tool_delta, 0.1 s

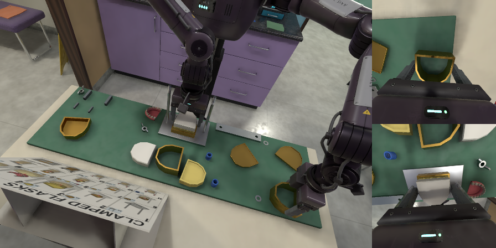R 66 529 447, 1 100 0, -97 1 23, 85. L 392 562 199, -1 100 0, -36 0 -93, 89. Base. Camera 1466, 10 77 63, 99 -12 0

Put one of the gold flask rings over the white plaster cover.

R500500499500500500499 L500500500500500500485 B500500500
